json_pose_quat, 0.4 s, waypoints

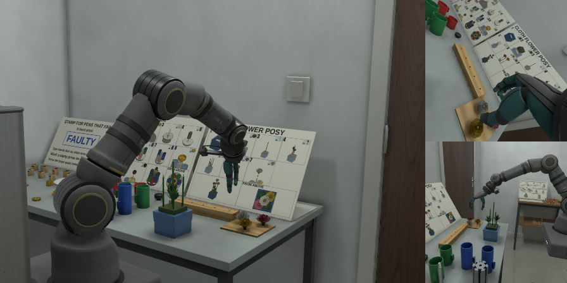R 607 34 133, 7 3 -100, 88 47 8, 51, tips 13 8 104, 18 71 105, 3 71 105. Base. Camera -529 -756 491, 79 59 -16, 61 -80 2
{"arm": {"position": [0.607, 0.034, 0.133], "rotation": [0.022, 0.515, 0.856, 0.031], "gripper": 0.051, "thumb": [0.013, 0.008, 0.104], "index": [0.018, 0.071, 0.105], "middle": [0.003, 0.071, 0.105]}, "base": [0.000, 0.000, 0.000]}

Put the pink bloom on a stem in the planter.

{"arm": {"position": [0.686, -0.031, 0.064], "rotation": [0.002, 0.644, 0.765, 0.001], "gripper": 0.050, "index": [0.018, 0.070, 0.105], "middle": [0.003, 0.072, 0.105]}}
